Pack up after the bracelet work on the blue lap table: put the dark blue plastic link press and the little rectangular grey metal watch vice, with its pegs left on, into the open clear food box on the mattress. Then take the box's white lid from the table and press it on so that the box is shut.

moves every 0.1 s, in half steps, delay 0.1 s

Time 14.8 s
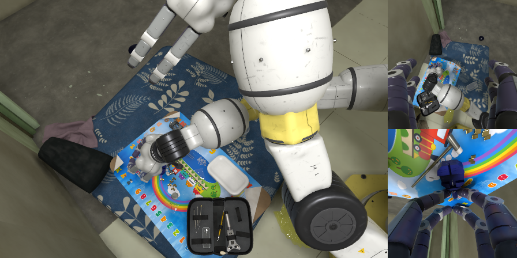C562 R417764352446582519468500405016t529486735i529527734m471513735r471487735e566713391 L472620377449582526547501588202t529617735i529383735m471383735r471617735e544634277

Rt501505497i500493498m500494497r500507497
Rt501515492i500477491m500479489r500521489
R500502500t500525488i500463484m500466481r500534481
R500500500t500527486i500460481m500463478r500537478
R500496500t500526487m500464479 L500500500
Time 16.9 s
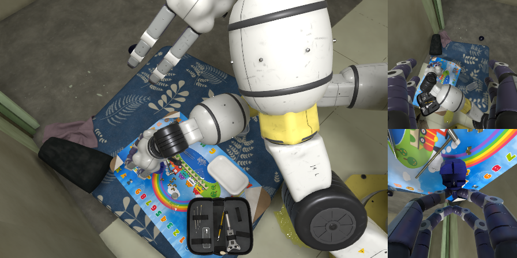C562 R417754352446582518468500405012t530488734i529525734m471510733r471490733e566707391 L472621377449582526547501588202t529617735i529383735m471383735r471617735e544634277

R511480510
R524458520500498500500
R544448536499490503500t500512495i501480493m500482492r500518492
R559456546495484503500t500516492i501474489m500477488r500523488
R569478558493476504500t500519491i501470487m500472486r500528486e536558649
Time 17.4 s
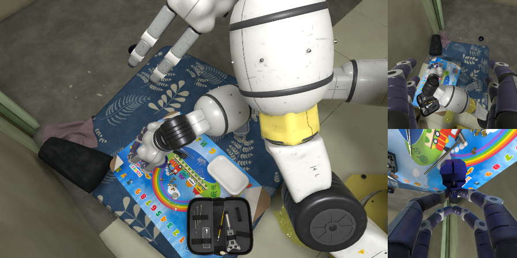C562 R426745358442580515473499404011t530488734i529525734m471510733r471490733e568710409 L472620377449582526547501588202t529617735i529383735m471383735r471617735e543635277

R573496558491470505500t500522489i501466485m500469483r500531483
R580506561491464505500t500524488i501462483m500465481r500535481
R584506563490462506500t500525487i501461481m500464480r500536479
R590504566490460506500i501461481
R590510566490462506500i501461481
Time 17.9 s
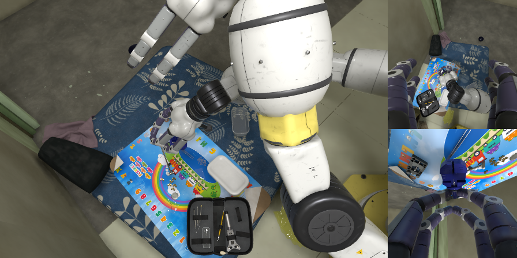C562 R444744371434575495500493400010t530489734i529524733m471510733r471491733e581725440 L472620377449582527547501588202t529617735i529383735m471383735r471617735e543635277

R590512566490460506500i501461481
R590508569490460506500i502461481
R586504567490460506500i502461481
R587506569490460506500i502461481
R587508564490458506500i502461481
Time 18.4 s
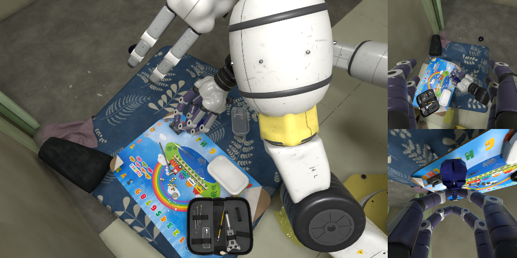C562 R469746387434567465536488408010t530489734i529524733m471510733r471491733e613741474 L472620377449582527547501588202t529617735i529383735m471383735r471617735e543635277

R588508566489458509500i502461481
R587506564489460509500i502461481
R588512563489460509500i502461481
R582516557491460508500i502461481
R579524555491460508500t499525487i502461481
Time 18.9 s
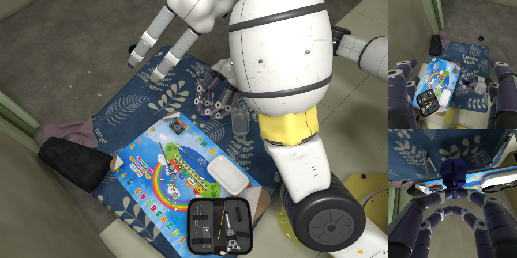C562 R492748402445558440567487426010t530489734i529524733m471510733r471491733e639749488 L472620377449582526547501588202t529617735i529383735m471383735r471617735e543635277

R574530551491458508500i502461481
R570544548491458508500i502461481
R563556548491460508500i502461481
R556564541491460508500i502461481
R553574540491460508500i502461481
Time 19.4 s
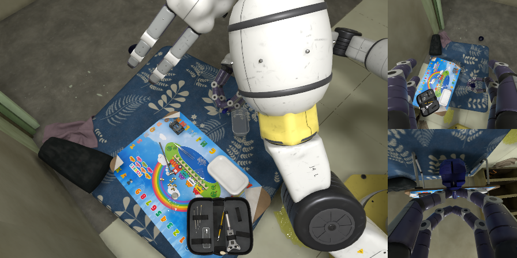C562 R510759414464548420588491454010t529489734i529524733m471510733r471491733e651757490 L472621377449582526547501588202t529617735i529383735m471383735r471617735e543635277

R548582536492460510500i502461481
R548588536492460510500i502461481
R547588534494460509500i502461481
R546590533494462509500i502462482m500464480
R543594528495462508500t501520489i500472486m500463479r500537479
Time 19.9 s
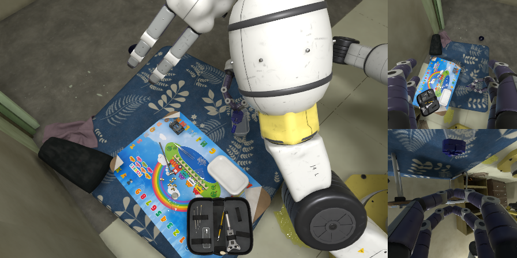C562 R524780423488539409599499487000t529495731i529514730m471510733r471491733e649764484 L472620377449582526547501588202t529617735i529383735m471383735r471617735e544634277

R497496499500502500500t501496504i500505505m500499502r500500502 L500500500
hold
R488454491i500503504
Ri500498501
R500512500i500495500r500503499 L492514503
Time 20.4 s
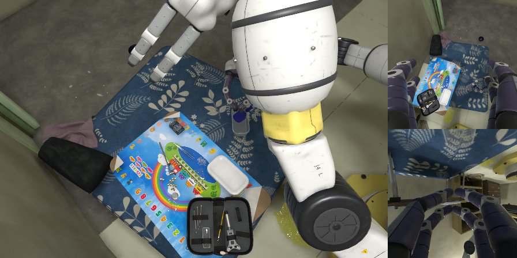C562 R524779423488539409599499486001t530492735i529518735m471511736r471488736e649764485 L472620377449582526547501588202t529617735i529383735m471383735r471617735e544634277

R500500500i500495500
Rt500496500i500496500m500501499r500499499 L506490499
R505500504505506497500t500484500i500509500m500513499r500487499
R510510508507512493500t500474500i500521500m500524499r500476499
R515512517513522490500i500521500
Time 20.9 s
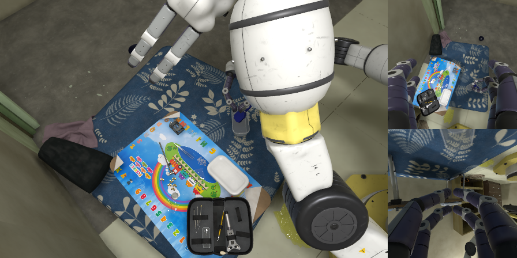C562 R525780424485542410598497482020t530476735i529522735m471522734r471478735e653764486 L472621377449582526547501588202t529617735i529383735m471383735r471617735e544635278

R517512520514528489500
R521516522518530487500
R522518520518530487500m500502500
R522518520518530487500
R521514522517530489500
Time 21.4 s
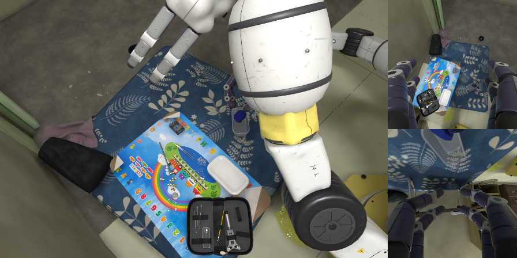C562 R528784428471556422591491459046t530464735i529536735m471535735r471464735e666759493 L472621377449582526547501588202t529617735i529383735m471383735r471617735e544635277

R521516522516530488500
R521518522518530487500
R520518521518530487500
R519516519518528487500
R519518516518528487500
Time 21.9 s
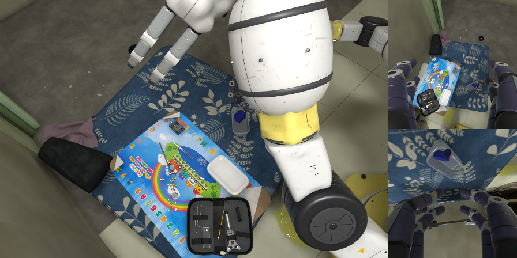C562 R533790435459572444573489432046t530464735i529536735m471536735r471464735e682749501 L472620377449582526547501588202t529617735i529383735m471383735r471617735e544634277

R518518517518528487500
R517518520518530487500
R517518520518528487500 L500500500
R518518517518528487500
R515518517518528487500
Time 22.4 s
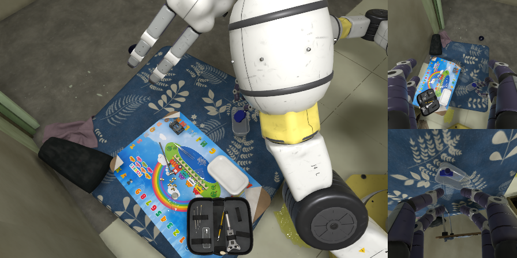C562 R537795441456584468551494414046t530464735i529536735m471536735r471464735e685743503 L472620377449582526547501588202t529617735i529383735m471383735r471617735e544634278

R513514513516526488500
R511512510514522489500
R507508507509514492500
hold
hold
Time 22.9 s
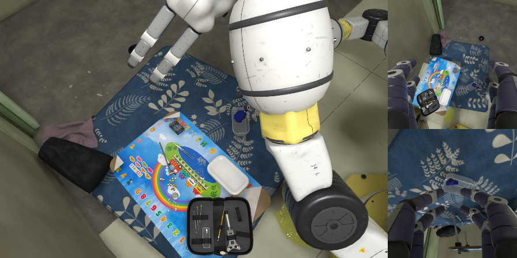C562 R539798444458589484536500407046t530464735i529536735m471536735r471464735e682744503 L472620377449582526547501588202t529617735i529383735m471383735r471617735e544634278

hold
R500500500
R500500500502500499500
hold
hold
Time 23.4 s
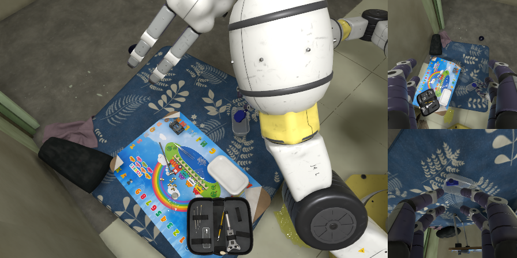C562 R539798444459590484536500407046t530464735i529536735m471536735r471464735e681744503 L472620377449582526547501588202t529617735i529383735m471383735r471617735e544634278

R493520497500496500500
R486540497500492500500
R483556496499490498500
R485554498500492500500
R490548499
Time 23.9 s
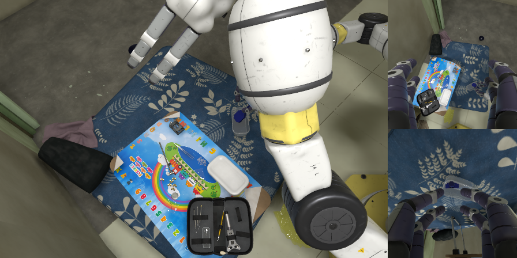C562 R536808443461590481542499409046t530464735i529536735m471536735r471464735e679748501 L472620377449582526547501588202t529617735i529383735m471383735r471617735e544634278

R496544498
R499534498
R500524500
hold
R500502500
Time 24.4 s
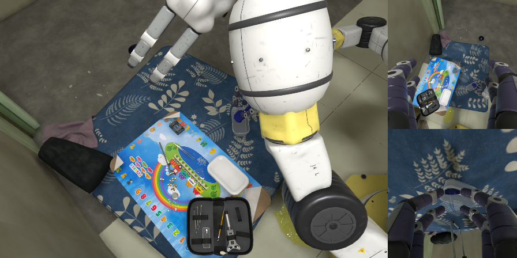C562 R536815443460590481542500409046t530464735i529536735m471536735r471464735e679751500 L472620377449582526547501588202t529617735i529383735m471383735r471617735e544634278

hold
hold
Rt500506500i500494500m500495500r500505500
hold
Rt500506500m500495500r500505500
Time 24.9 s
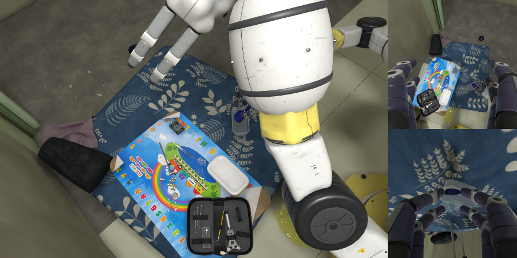C562 R536815443460590481542500409038t530469735i529532735m471533735r471467735e679751499 L472620377449582526547501588202t529617735i529383735m471383735r471617735e544634278

Rt500506500i500494500m500495500r500505500
Rt500506500i500494500m500495500r500505500
Rt500506500m500495500r500505500
Rt500506500i500494500m500495500r500505500
Rt500506500i500494500m500495500r500505500
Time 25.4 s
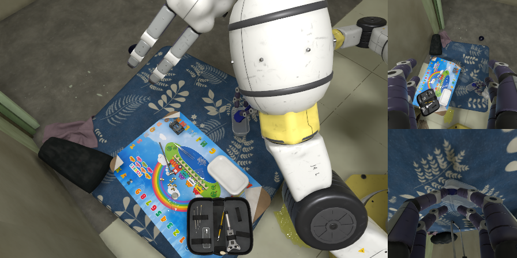C562 R536815443460590481542500409021t530478735i529524735m471526735r471474735e679751499 L472620377449582526547501588202t529617735i529383735m471383735r471617735e544634278

Rt500506500i500494500m500495500r500505500
Rt500506500i500494500m500495500r500505500
Rt500500499i500499499m500495500r500505500
Rm500495500r500505500
R500502500m500495500r500505500
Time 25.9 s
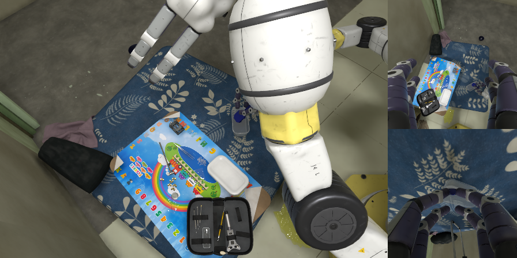C562 R536815443460590481542500409015t530481735i529522735m471519735r471481735e679751499 L472620377449582526547501588202t529617735i529383735m471383735r471617735e544634278

Rm500495500r500505500
Rm500495500r500505500
Rm500495500r500505500
Rm500495500r500505500
Rt500510497i500485495m500487494r500514494
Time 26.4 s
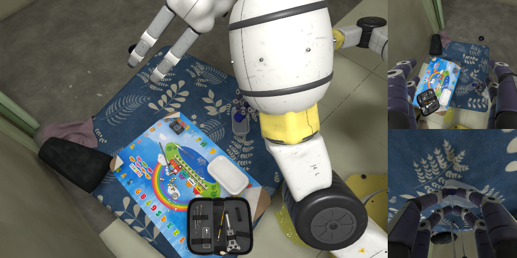C562 R536815443460590481542500409016t530480734i529522735m471512735r471488735e679751499 L472620377449582526547501588202t529617735i529383735m471383735r471617735e544634278

Rt500520491i500470487m500473485r500527485
Rt500528486i500460479m500462477r500538477
Ri500461480
Rt500527487i500460480
Rr500537479
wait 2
R499490498500498500500
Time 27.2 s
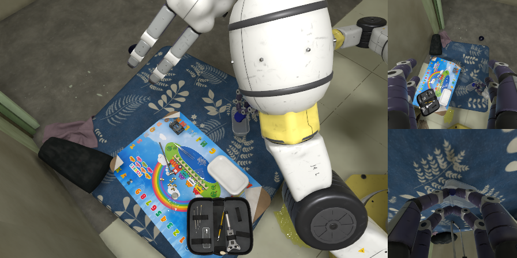C562 R536815443460590481542500409011t530483734i529519734m471510733r471491733e679751499 L472620377449582526547501588202t529617735i529383735m471383735r471617735e544634278

R500482496500496500500
R499474491500488500500
R498476489500478500500
R495478489500470500500
R494482487500464500500
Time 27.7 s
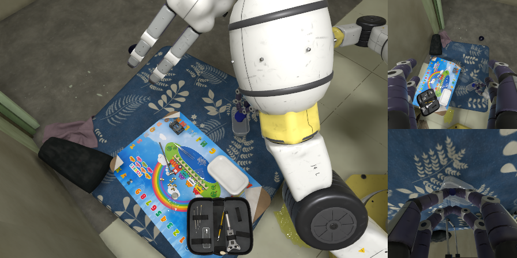C562 R536810441463590476554500416011t530483734i529519734m471510733r471491733e677749500 L472620377449582526547501588202t529617735i529383735m471383735r471617735e544634278

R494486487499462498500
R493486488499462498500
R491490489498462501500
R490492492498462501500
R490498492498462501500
